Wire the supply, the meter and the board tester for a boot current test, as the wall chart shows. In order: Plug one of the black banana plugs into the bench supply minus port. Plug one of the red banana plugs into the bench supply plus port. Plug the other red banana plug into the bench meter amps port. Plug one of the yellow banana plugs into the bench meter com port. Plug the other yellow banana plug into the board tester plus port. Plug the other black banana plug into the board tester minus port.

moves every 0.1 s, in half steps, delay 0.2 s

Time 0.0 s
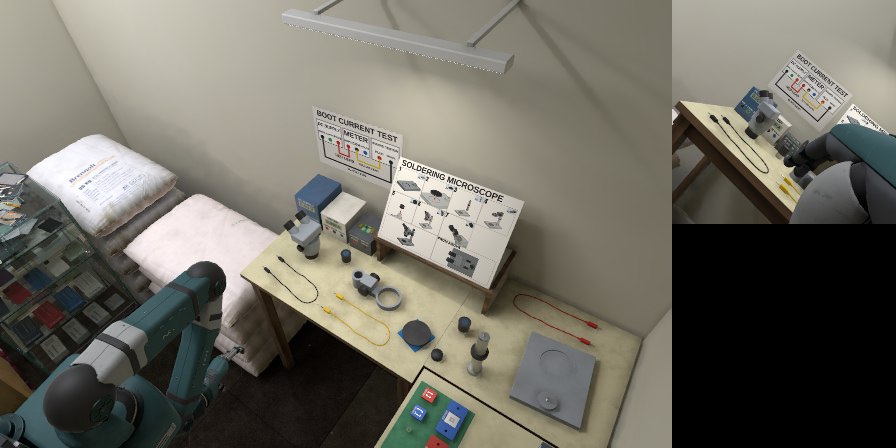C546 R393799396517588544540453578096t515488623i521606624m504606625e402703406

hold
B503500500
B510500500
B521500500
B532500500
B542500499
B550500499
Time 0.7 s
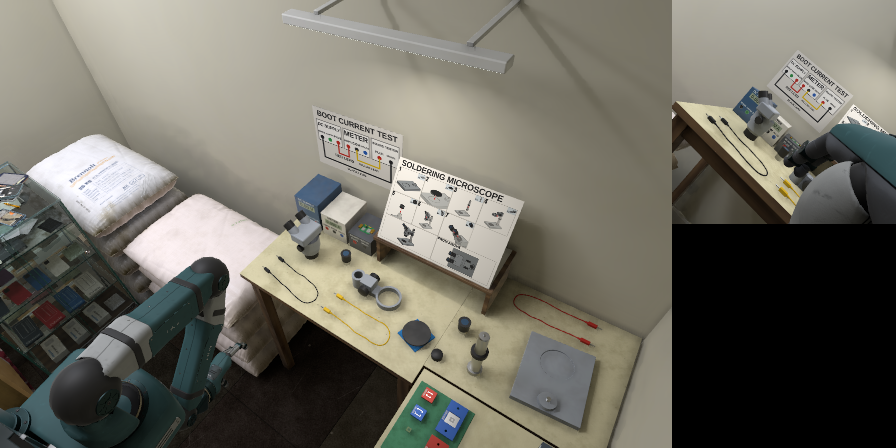C546 R396798401517588545540453578096t515488623i521606624m504606625e404703410

B558500499
B564500500
B568500500
B569500499
B570500499
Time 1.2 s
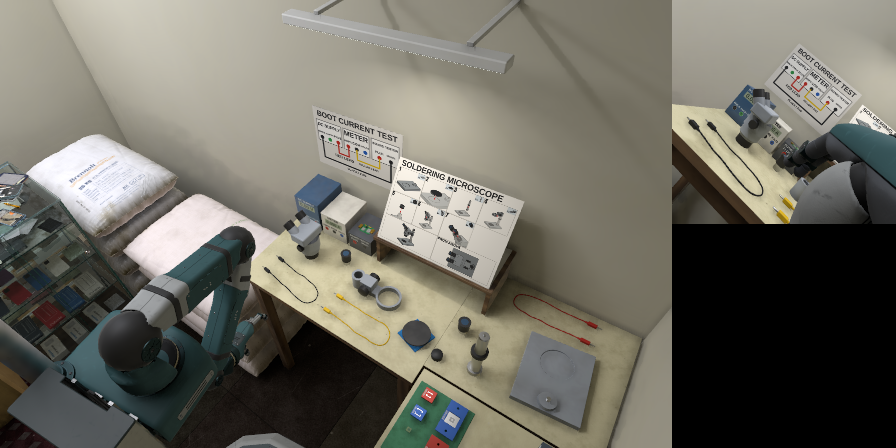C546 R409799428517588544540453578096t515488623i521606624m504606625e416703434

B569500499
B566500500
B562500499
B555500499
B547500499
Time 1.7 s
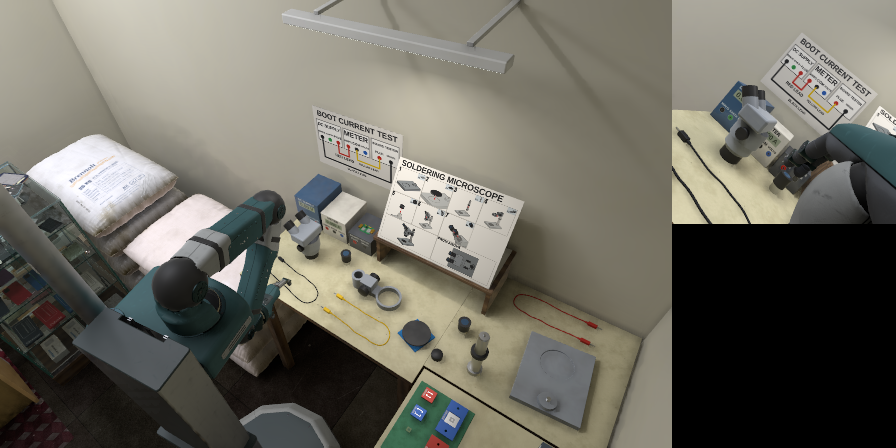C546 R425799460517588544540453578096t515488623i521606624m504606625e433702466

B538500500
B528500500
B517500500
hold
hold
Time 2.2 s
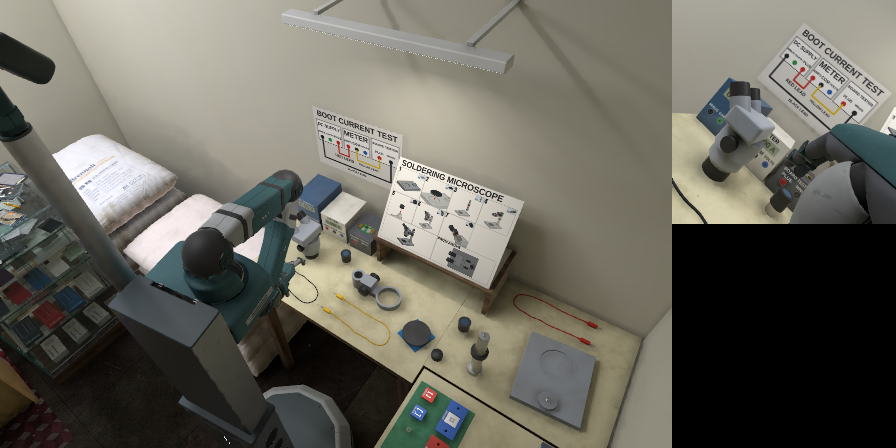C546 R434799478517588544541453578096t515488623i521606624m504606625e443702487

R499498498 B500500500
R502492509498500504500
R506486519495502507500
R505476527492502512500
R506468534490504516500
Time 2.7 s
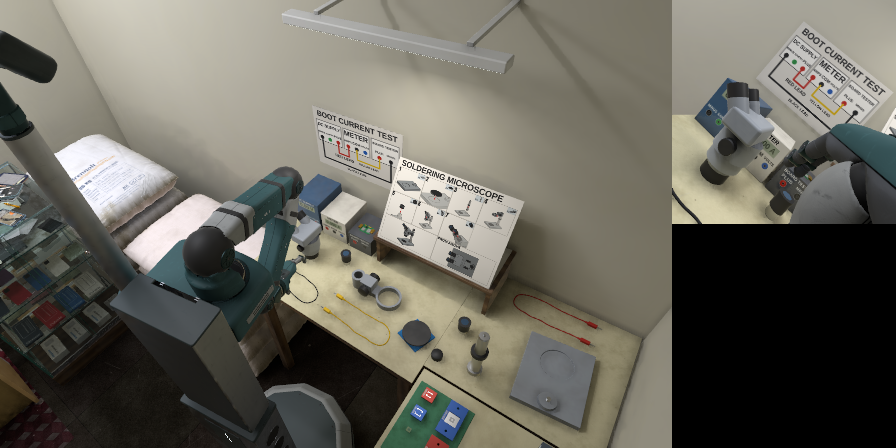C546 R435798480516589543542454579096t515488623i521606624m504606625e444701489

R510458547489506520500
R512450556486508523500
R514446559484508524500
R513446558484510524500
R510446557484510524500
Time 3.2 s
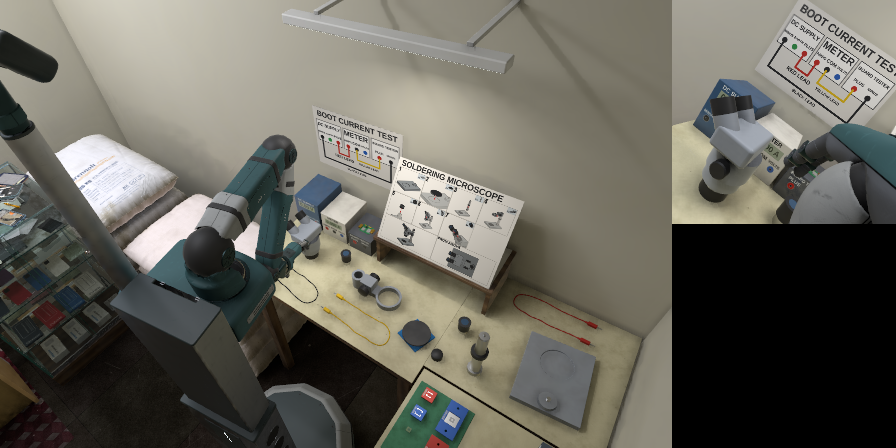C546 R437788491501594534552470580096t515488623i521606624m504606625e443675491

R510448557483510523500
R512454550483510520500
R510460542488510516500
R506470532491508511500
R504480523494504508500
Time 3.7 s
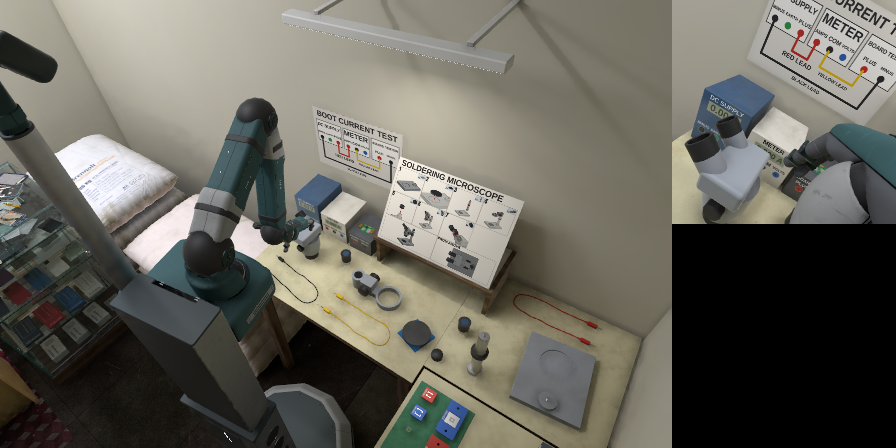C546 R439775505485597521563493577096t515488623i521606624m504606625e437642482

R503490513495502504500
hold
R500500500
hold
hold
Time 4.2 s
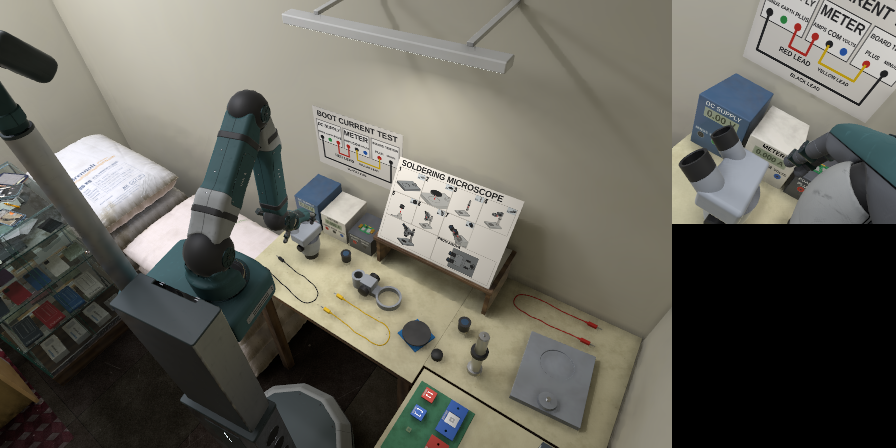C546 R440772509480596517566500575096t515488623i521606624m504606625e435634477

Rt500497499i500504498m500502499
Rt500489495i500513494m500508496
Rt500482490i500519488m500515491
Rt500481487i500520486m500515489
Rt500486488i500513489m500515488
Rt503492492i500507493m500511491
Rt501497496
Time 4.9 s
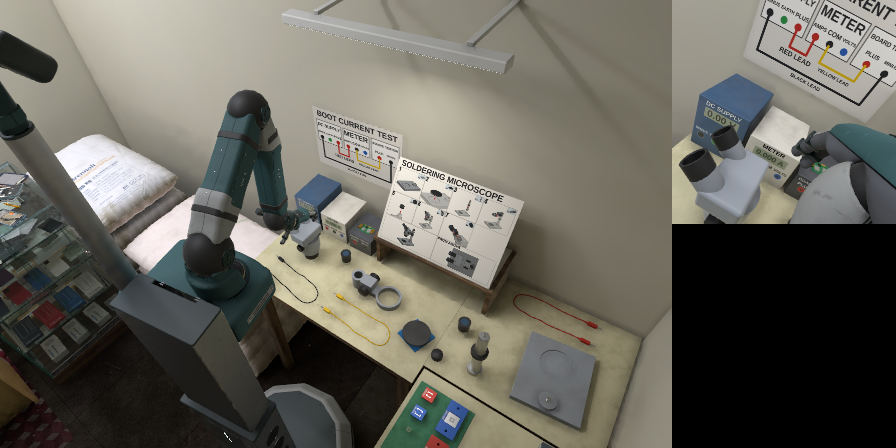C546 R440772509480596518566500576096t515471614i521623614m504620617e435634477

Rt499499498
R501500502
R504500507t499500500
R506502513
R510502521
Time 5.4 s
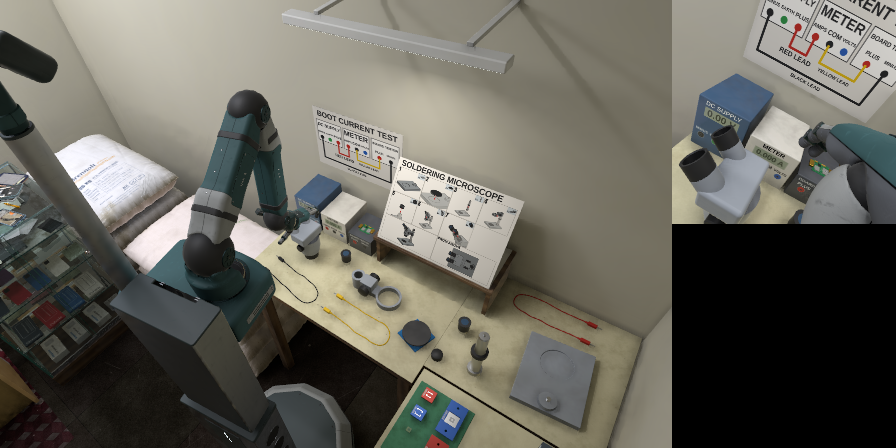C546 R440772509480596518566500576096t515464606i521630607m504631608e435634477

R512504526
R516506534
R519508540
R518510542
R517514541
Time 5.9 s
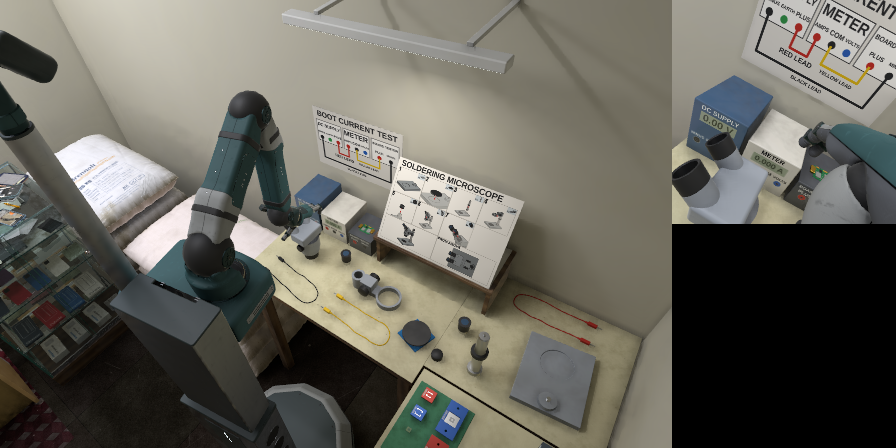C546 R443773515480597517566500575096t515464606i521630607m504631608e435635478

R514518541
R513524539500498500500
R506532532
R500536527500498500500
R495540518500498500500
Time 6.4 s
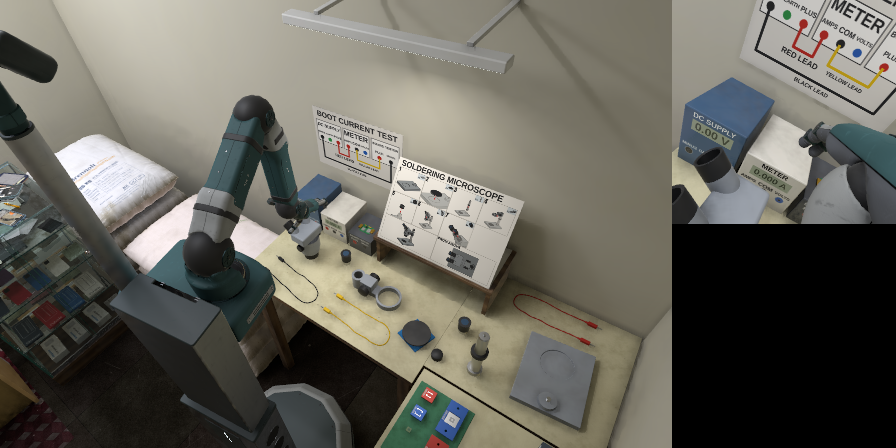C546 R447777526480597517565500576096t515464606i521630607m504631608e436640481

R495544512502498499500
R494546508502498499500
R492546507500498500500
R491544505500498500500
R491544505500498500500
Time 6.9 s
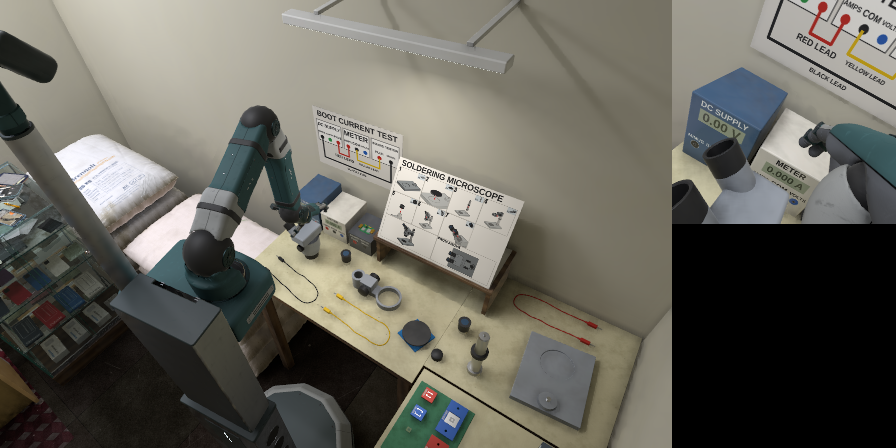C546 R446788531480597517564500577096t515464606i521630607m504631608e437651487

R494540505500498500500
R495532504500498500500
R497524503
R497518503502498499500
hold
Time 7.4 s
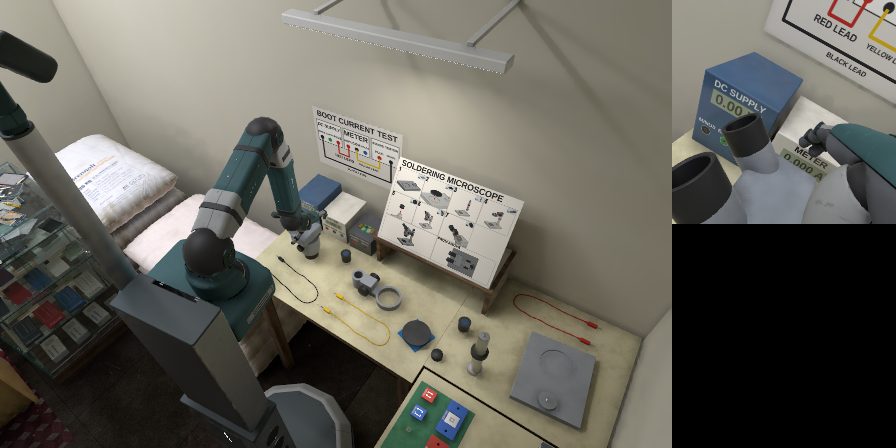C546 R444799532479597516562500578096t515464606i521630607m504631608e436661490

R500502500500500500500
hold
hold
R500498500t500505505i500494505m500495505
R500496500
R500496500i500494505m500494505
